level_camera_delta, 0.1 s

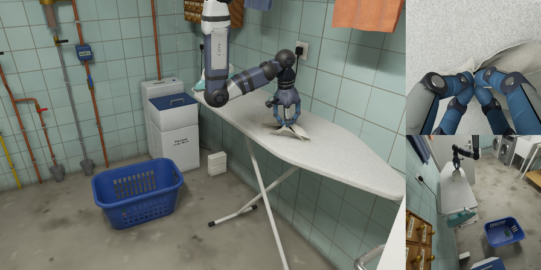R 319 512 1053, 15 99 3, 15 -5 99, 5, tips 0 -10 147, 12 0 147, 0 12 147, -10 1 147. Base. Camera 1466, -1 47 88, 100 2 0

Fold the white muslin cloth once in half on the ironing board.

R500500500500500500495t500515491i479500487m500480488r520499487 B500500500
